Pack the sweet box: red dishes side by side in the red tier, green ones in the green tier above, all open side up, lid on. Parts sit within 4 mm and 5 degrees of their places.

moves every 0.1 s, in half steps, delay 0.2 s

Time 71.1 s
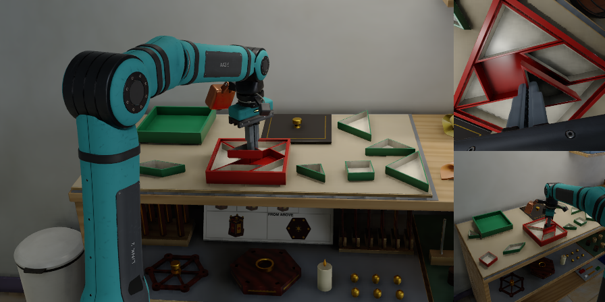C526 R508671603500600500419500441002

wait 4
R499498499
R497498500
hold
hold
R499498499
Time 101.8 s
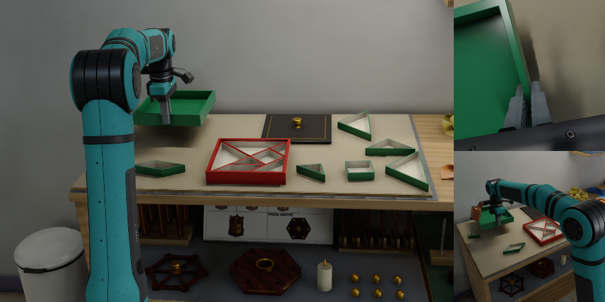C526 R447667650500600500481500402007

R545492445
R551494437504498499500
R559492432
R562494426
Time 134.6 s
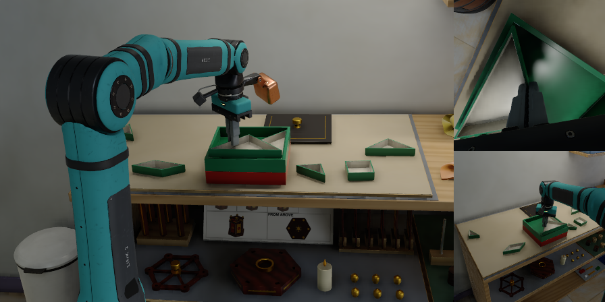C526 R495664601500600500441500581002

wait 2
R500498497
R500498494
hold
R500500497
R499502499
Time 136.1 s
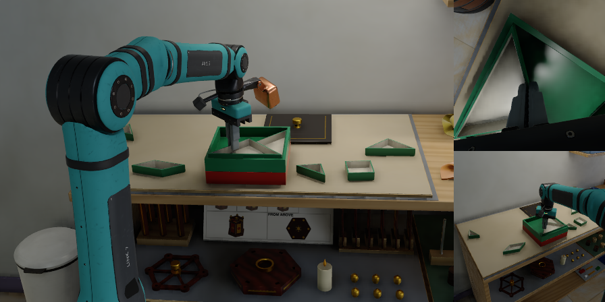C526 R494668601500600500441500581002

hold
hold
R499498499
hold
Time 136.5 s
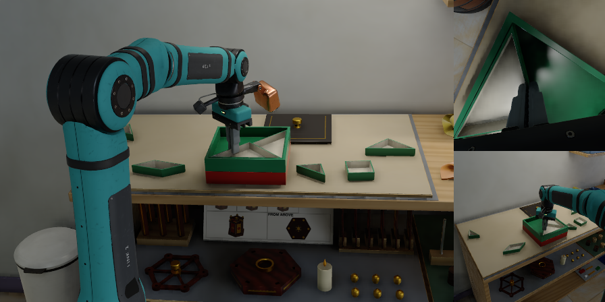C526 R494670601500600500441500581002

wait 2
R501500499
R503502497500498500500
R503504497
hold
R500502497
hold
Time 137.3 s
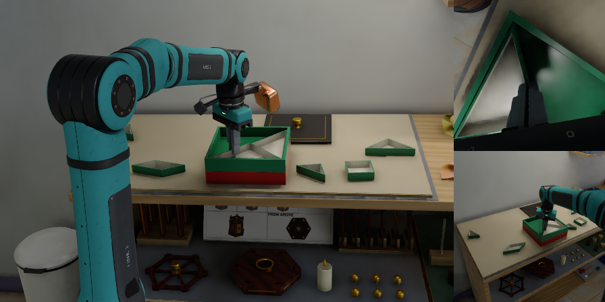C526 R495670601500600500440500580002

hold
hold
R501498499500500500514
R501498499500500500510
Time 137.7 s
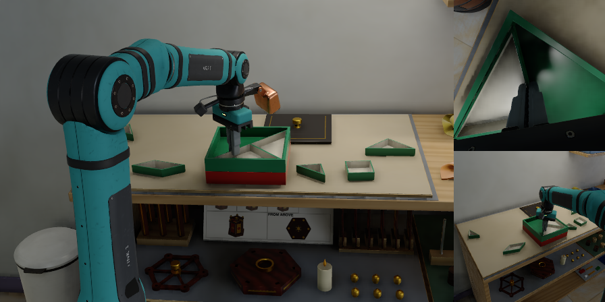C526 R495671601500600500440500580002

hold
R499498499
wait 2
R499488499
R499476499
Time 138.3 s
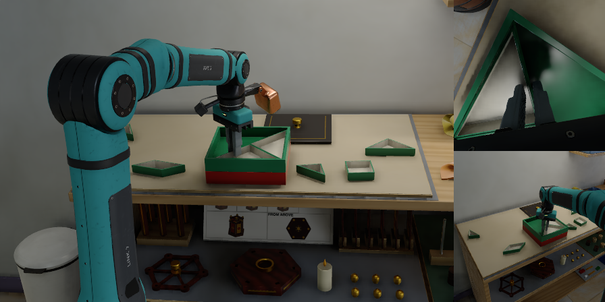C526 R495671601500600500440500580012

R503456497500502500500
R513444496500506500500
R543448493500516500500
R573460490500526500504
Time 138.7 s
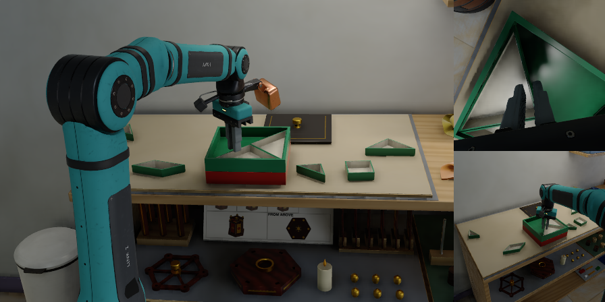C526 R496666601500600500441500581012

R600480487500536500500
R614492485500542500500
R620500482500544500500
R621502481500544500500
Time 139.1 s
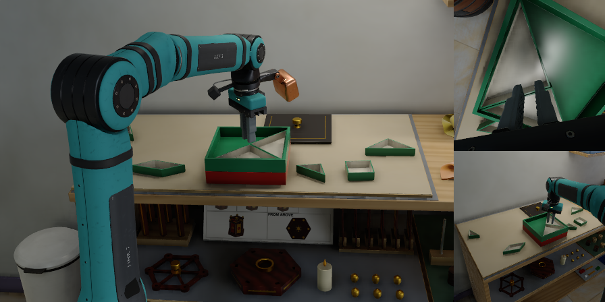C526 R509661599500600500456500590016

R621504481499544499500
R620506482499542499500
R615512483500540497500
R604522486500536497500
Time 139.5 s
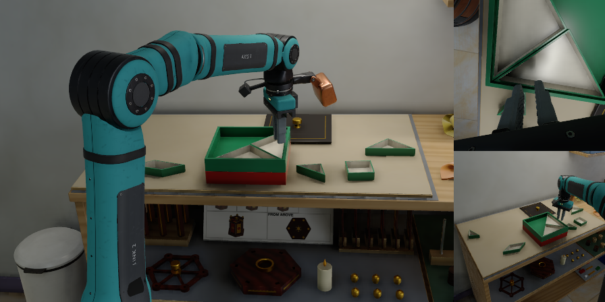C526 R532662596499600500483500598016

R574536489500526497500
R543548493499516499500
R516546496
R504536499
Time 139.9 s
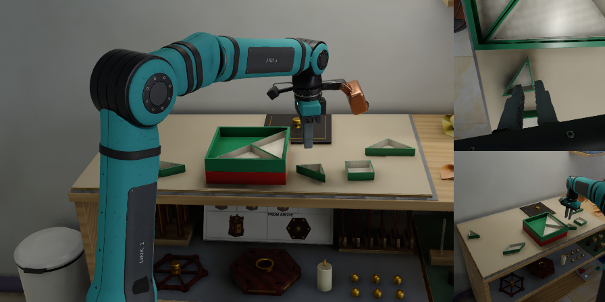C526 R543667594500600500496500600016

hold
hold
hold
hold
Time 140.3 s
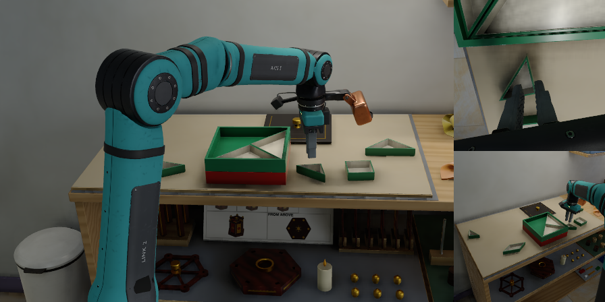C526 R544672594500600500498500600016

hold
R497498500
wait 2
R497504500
R499510501
R498522504
R500532506
R498538504
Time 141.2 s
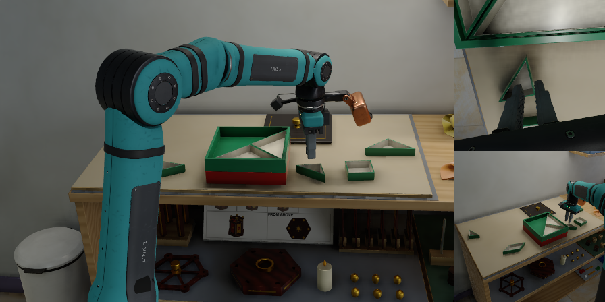C526 R544674595500600500498500600016

R496538501
R497530500
R496520498
R499512499
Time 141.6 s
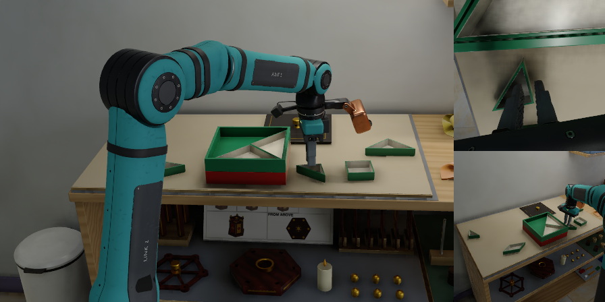C526 R544680595500600500498500600016

hold
hold
hold
hold
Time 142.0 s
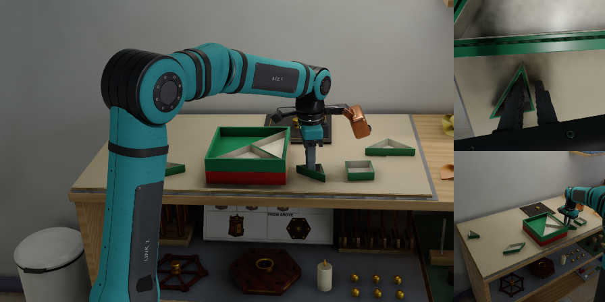C526 R544682595500600500498500600016

R497496500500500500484
hold
hold
R499498499
hold
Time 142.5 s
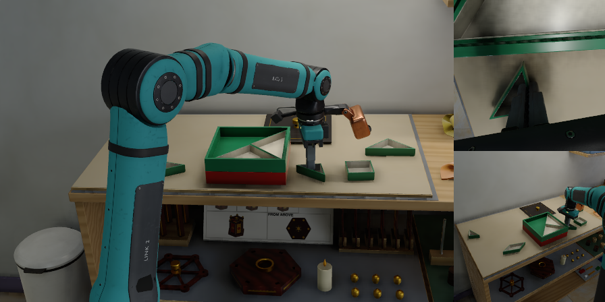C526 R544682595500600500498500600002

hold
R499488499
R499474499
R497454497
R497432497
R497408497
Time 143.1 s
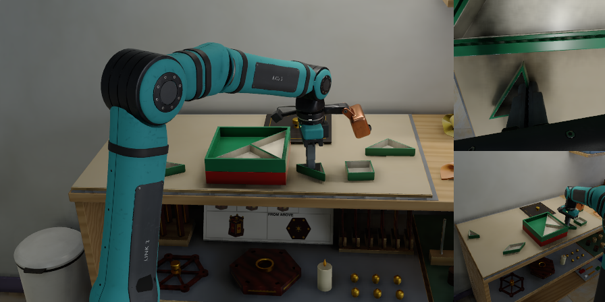C526 R544680595500600500498500600002

R493390501500502500500
R472398505500512500500
R445418508500526500500
R422448510500536500500
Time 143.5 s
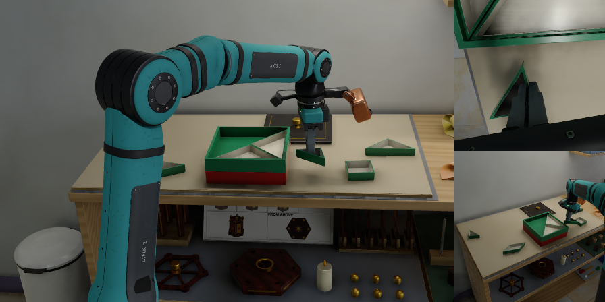C526 R543666595500600500498500600002

R408472512500542500500
R402486512500546500500
R399494512501546501500
R401494510501548501500
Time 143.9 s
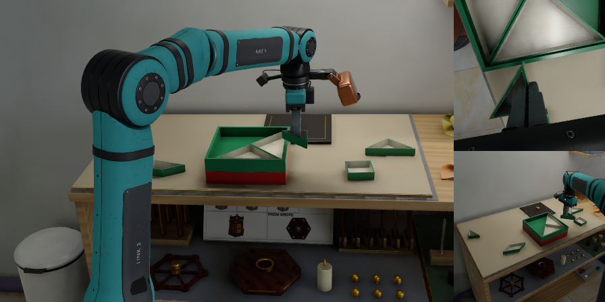C526 R531657597501600500518500598002

R401496510501546501500
R401498510499546501500
R401498510499546501500
R402500512499548501500
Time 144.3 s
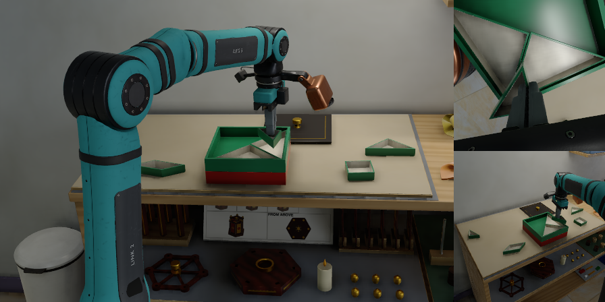C526 R515657599501600500544499590002

R405500512501548501500
R408498512501544501500
R415500511501542501500
R428510507500534500500
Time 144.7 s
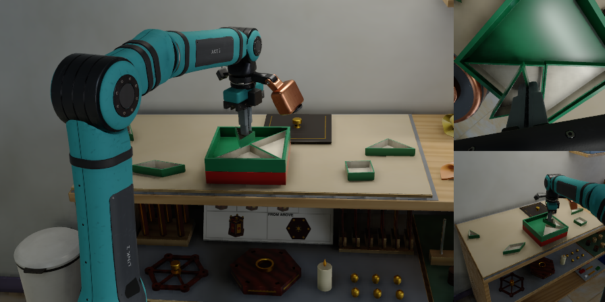C526 R499657601500600500567500575002

R443522503500526500500
R465526500
R482524501
hold
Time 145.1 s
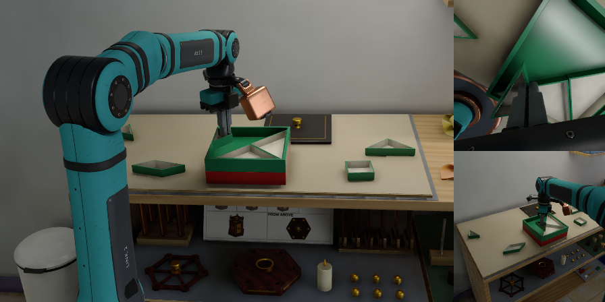C526 R488660603501600500580499561002

hold
R500502497
R500500497
hold
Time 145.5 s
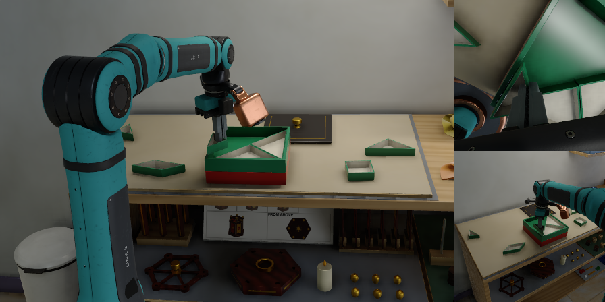C526 R486662603500600500580500559002

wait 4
R500498497
hold
hold
R503498503
R504502507
R505512509
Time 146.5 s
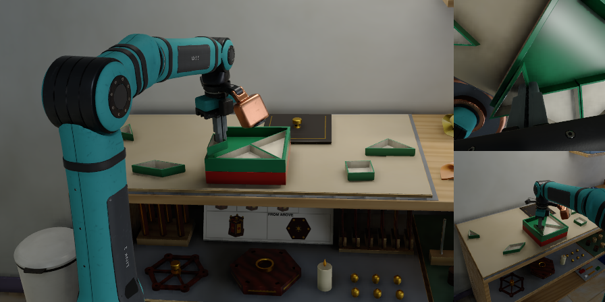C526 R487663603500600500580500560002

R504522507
R501530504
R500532503
R500526500
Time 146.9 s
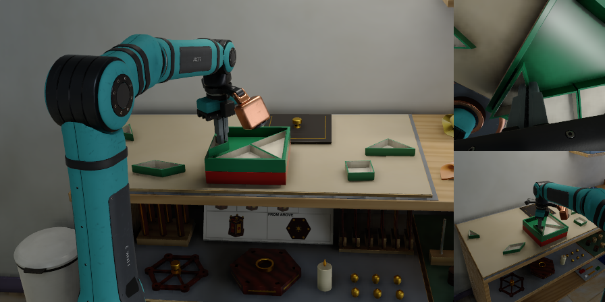C526 R487667605500600500580500560002

R499518499
hold
hold
hold
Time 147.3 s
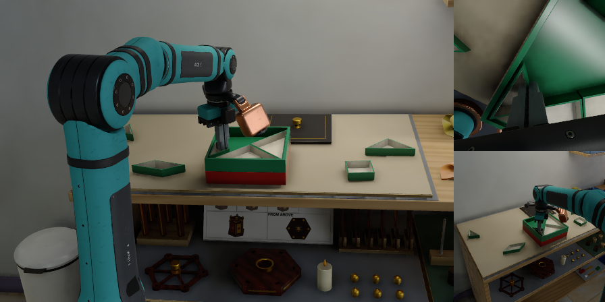C526 R487670605500600500580500560002

hold
R497500497
R494502497
R494504497
R496506498
hold
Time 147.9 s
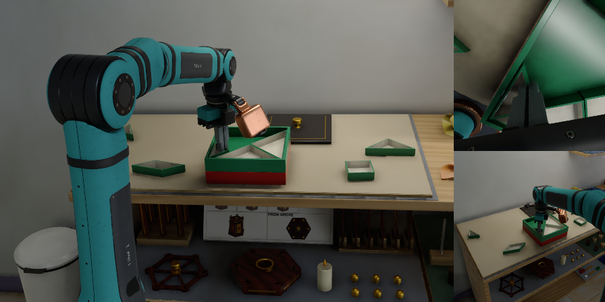C526 R487670605500600500580500560002

hold
hold
hold
R499498499500500500514
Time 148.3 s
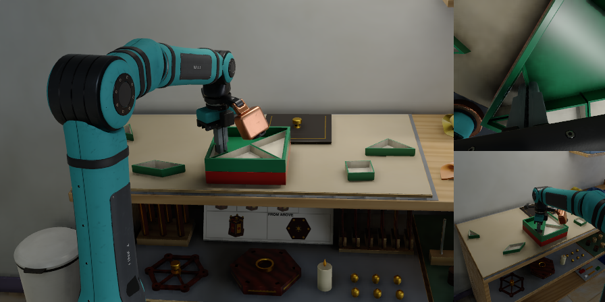C526 R487671605500600500580500560002

R499498499500500500510
hold
hold
hold
hold
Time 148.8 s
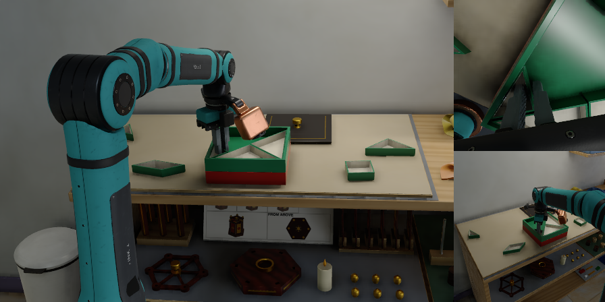C526 R486671605500600500580500560012

R500488497
R499476499
R497458497
R489448497500496500500
R461450493500488500500
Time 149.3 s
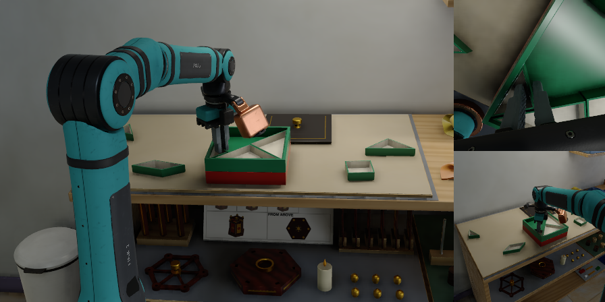C526 R486668605500600500580500560012

R427458492500478500505
R400476492500470500500
R386490491501466501500
R380500491501464501500
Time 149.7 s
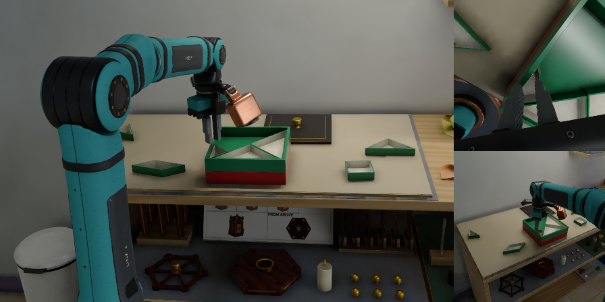C526 R477662604501600500574499567017

R379504490500464503500
R376506490499464501500
R377508491500464500504
R384514496500466500500
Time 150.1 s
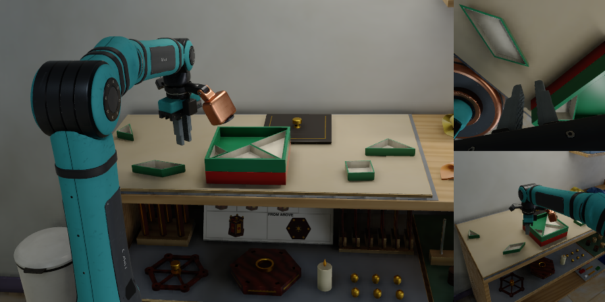C526 R457662603500600500559500581017

R397520497501470501497
R424534500500478503500
R452544498500486503500
R475542496
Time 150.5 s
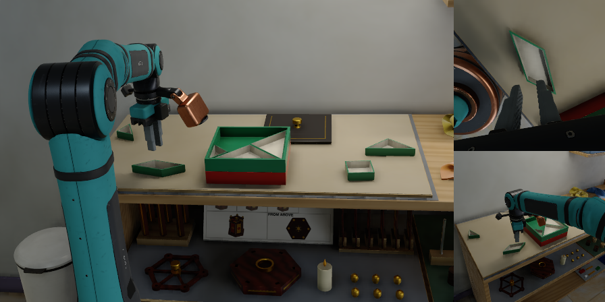C526 R440666603501600500544500590018

R490532495
R496516496
hold
hold
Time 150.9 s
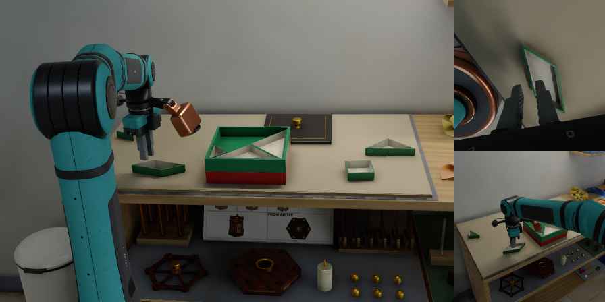C526 R437672602500600500541500591018

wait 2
R501504499500498500500
R503512500
R504522502
R506530503501498499500
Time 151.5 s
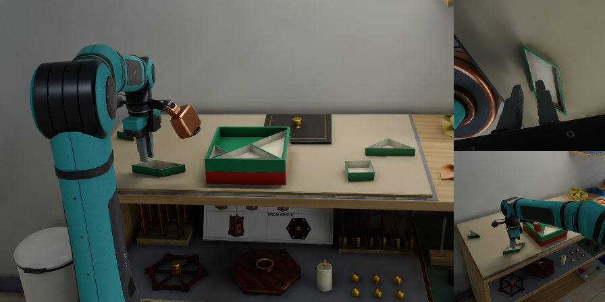C526 R437673602500600500541500591018

R504536502
R503538500
R501530499
R501522499
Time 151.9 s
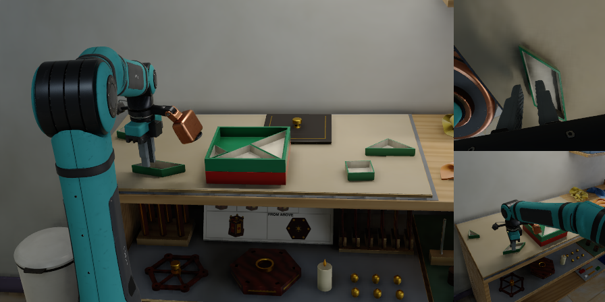C526 R438678603500600500540500592018

hold
hold
hold
hold
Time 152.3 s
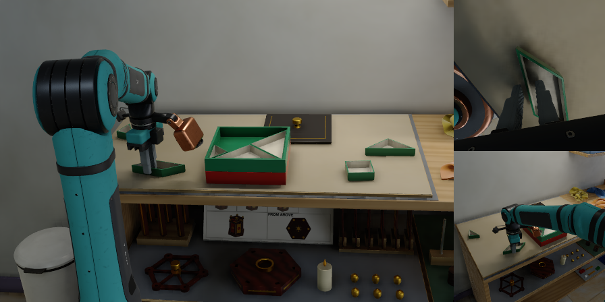C526 R438682603500600500540500592018

R500498497500500500482
hold
hold
hold
hold
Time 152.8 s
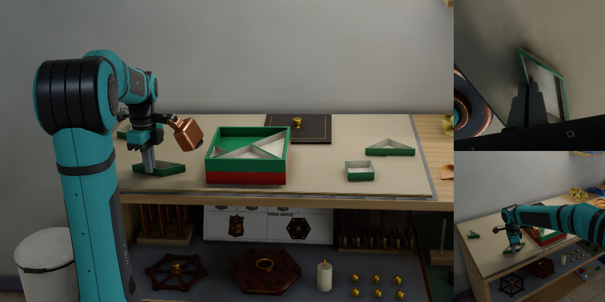C526 R438682603500600500540500592002

hold
R500488497
R500476497
R500454497
R500436497
R502412496
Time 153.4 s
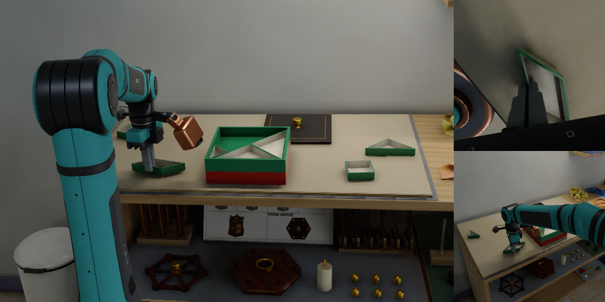C526 R438678603501600500540500592002

R504396496
R530400503500496500500
R560418512499494501500
R591448522499490501500
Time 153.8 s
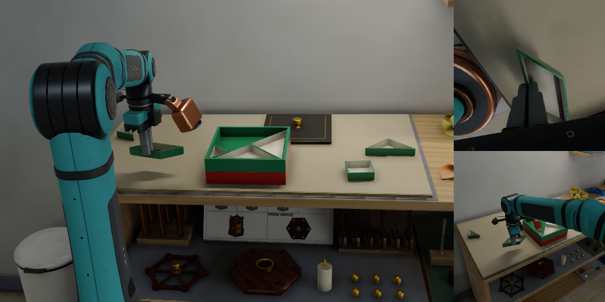C526 R439664603501600500540499592002

R612474527500488500500
R622490529501488499500
R625496529501488499500
R623498527501488499500
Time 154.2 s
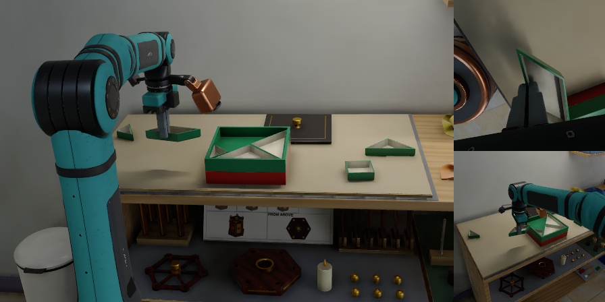C526 R455658607500600500534500594002

R623498530501486499500
R625498529500486497500
R626498530500486497500
R625500529499488499500
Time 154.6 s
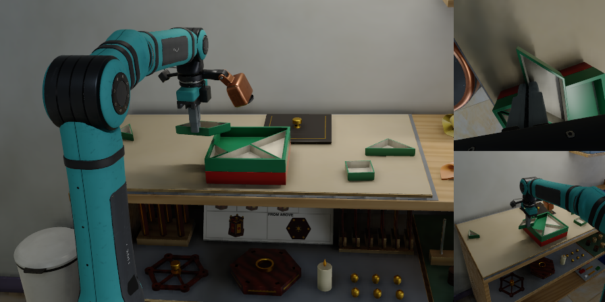C526 R478658613500600500526500597002

R623500530500488500500
R618500530501488499500
R611500528501488499500
R591508522501490499500
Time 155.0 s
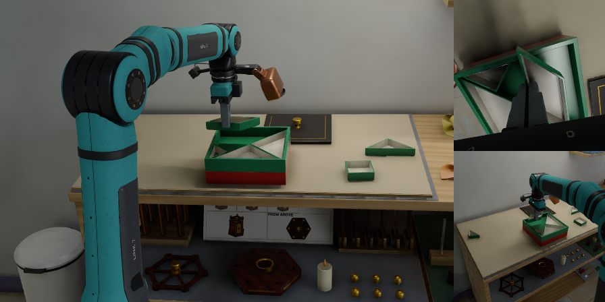C526 R498658618499600500519500598002

R569520515
R541526506
R518522502
R506512500
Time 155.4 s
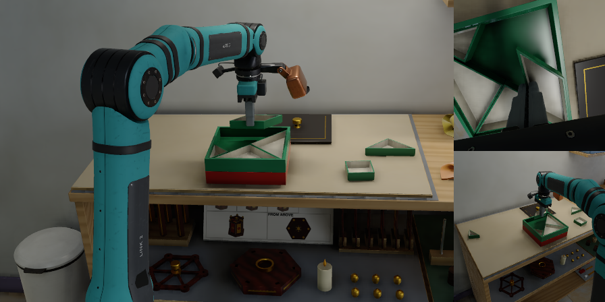C526 R508661621499600500515500599002

hold
R499502499
hold
hold
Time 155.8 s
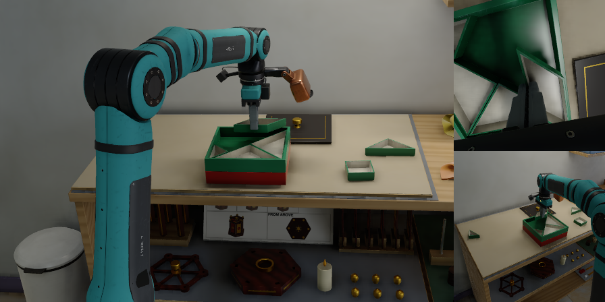C526 R509663621500600500515500599002

hold
R500500500500498500500
R499506501
R499516501
R499524501
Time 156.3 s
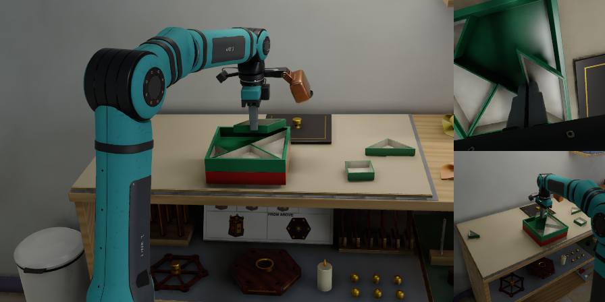C526 R509663621500600500515500599002

R500528500
R500528500
R500522497
R500516497
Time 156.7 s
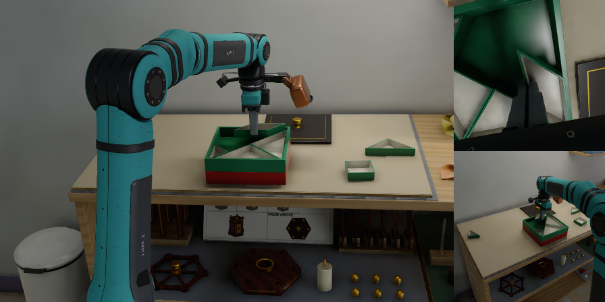C526 R509668621500600500514500599002

R500508497
hold
hold
hold
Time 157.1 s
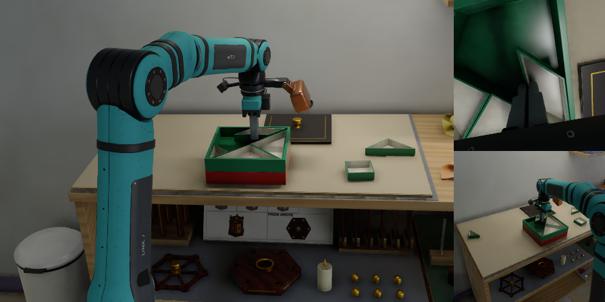C526 R509670621500600500514500599002

R501500499
R504502499500502500500
R504504499
R501504499
hold
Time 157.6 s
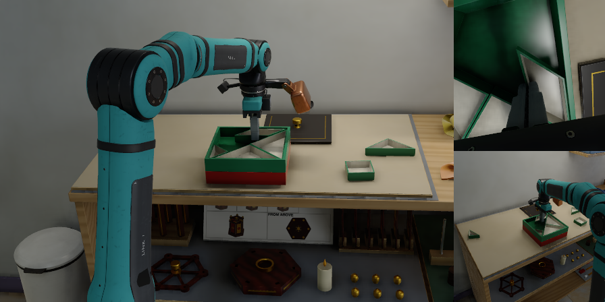C526 R509671621500600500515500599002

hold
hold
R499500499500500500514
R499500499500500500510
hold
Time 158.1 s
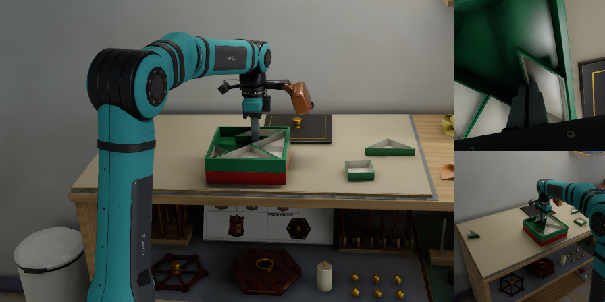C526 R509671621500600500515500599002

hold
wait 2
R500486497
R501474499
R501454499
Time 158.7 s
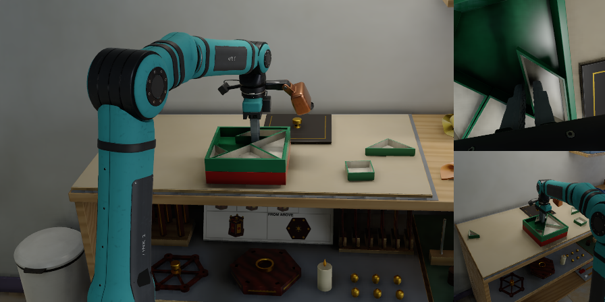C526 R509671621500600500515500599012

R509442498
R540444496
R575454490
R605474487
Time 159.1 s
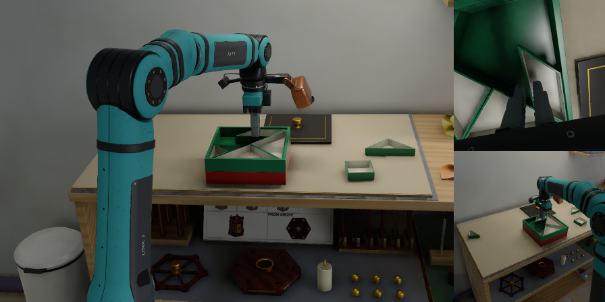C526 R510665621500600500515500599012

R618488483500500500504
R624498484
R625502482
R628502482
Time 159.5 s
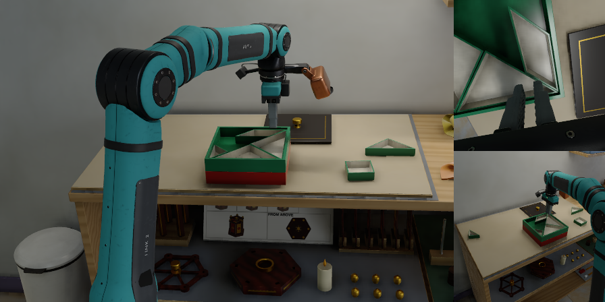C526 R529661619500600500515500599016

R628502482
R629502484
R628504485
R628506485
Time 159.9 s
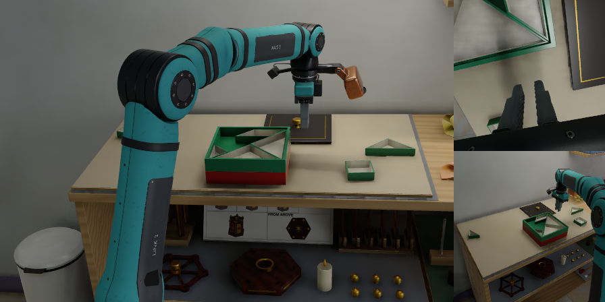C526 R548661617499600500515500599016

R628506485501500499505
R628506485
R628508485499500499497
R621512486499500499500
